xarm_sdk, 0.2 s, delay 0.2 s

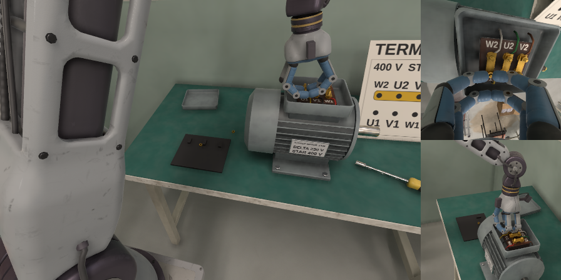R 787 -302 229, -11 -21 -97, 14 -97 19, 5, tips 19 -10 130, 18 10 131, -18 6 129, -18 -6 129. Base. Camera 275 -214 535, 70 24 -68, 25 -96 -7
arm.set_servo_cartesian([787.1, -302.3, 229.3, 168.9, 7.7, 6.6])
arm.set_gripper_position(31)
arm.move_thumb(18.7, -10.3, 130.5)
arm.move_index(18.4, 10.2, 131.1)
arm.move_middle(-18.4, 6.4, 129.2)
arm.move_ring(-18.4, -6.2, 129.4)
base.move(0.0, 0.0, 0.0)

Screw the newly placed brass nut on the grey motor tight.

arm.set_servo_cartesian([787.9, -296.5, 228.2, 169.2, 8.0, -10.8])
arm.set_gripper_position(0)
arm.move_thumb(18.6, -6.7, 128.6)
arm.move_index(18.4, 3.3, 127.1)
arm.move_middle(-18.4, 3.0, 127.2)
arm.move_ring(-18.4, -3.3, 128.1)
base.move(0.1, 0.0, 0.0)
